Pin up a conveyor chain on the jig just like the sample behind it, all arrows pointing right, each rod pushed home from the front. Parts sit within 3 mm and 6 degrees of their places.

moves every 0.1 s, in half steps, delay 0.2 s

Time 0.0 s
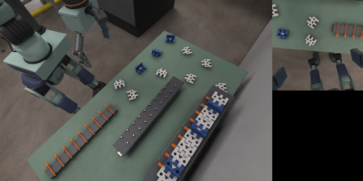C562 R455600348501600500464500407138e374507375

hold
B501502495
B504506482
B509512466
B514517450
B516520440
B517522435
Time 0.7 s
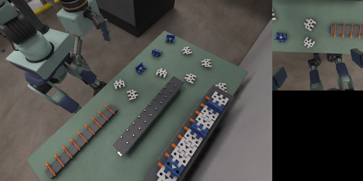C562 R455599343501600500457500410138e376507376

B518522434
B516520440
B513517450
B509512463
B505507480
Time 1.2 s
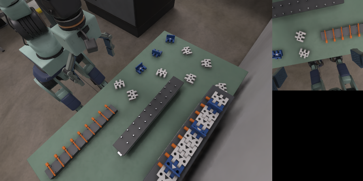C562 R456600326501600500437500422138e387507377

hold
hold
hold
hold
hold
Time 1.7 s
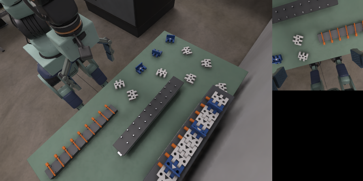C562 R455599323501600499433500425138e390507377

R500492503
R502488509
R504512522500502500500
R505544534500506500460
R507574545500516500460
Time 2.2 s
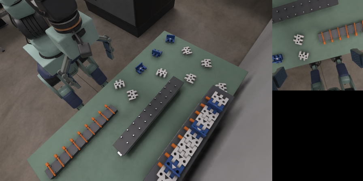C562 R455598325501600499433500425138e389506378

R508594554500526500460
R511602554500530500460
R513604553500532500460
R508606554500532500472
R505606554500532497500
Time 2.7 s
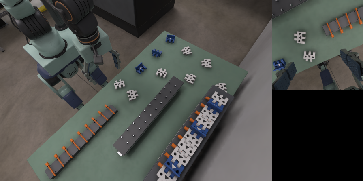C562 R458622338500600499419499441096e392507377

R501606554500532497500
R499602551499530498500
R501594544500522500500
R504578535502512499500
R503556520500506497500
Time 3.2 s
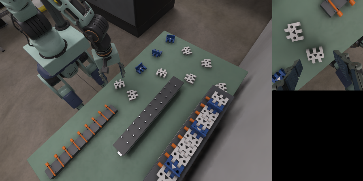C562 R459651352500600499406499467076e405511369

R500538510
R501520504
R501508502500500500500
hold
hold
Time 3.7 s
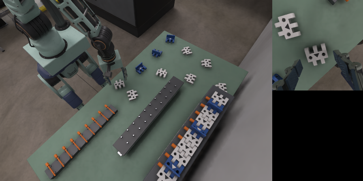C562 R459663356500600499404500471076e416517365

R501512502
R500524503
R501530504
R500532503
R501530502
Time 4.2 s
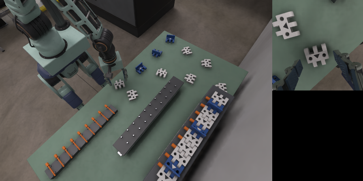C562 R459666357500600499404500471076e419518364

R503526500500500500468
R502516499
R502508499
hold
hold
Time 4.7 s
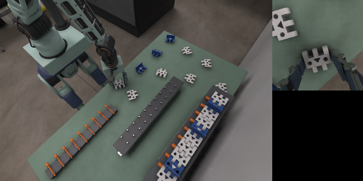C562 R460673357500600499404500471057e425522363

hold
R504476499
R510452497500498500500
R540444493500486500500
R570448487500470500500
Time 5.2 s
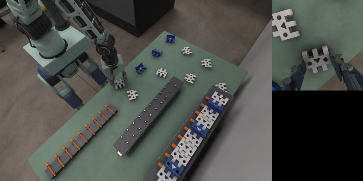C562 R461669357500600499404500470055e423521363

R579462485501450502500e504512475
R576474488500434500500e512520466
R573480487499426498500
R573482487499424498500
R572486489502426499500
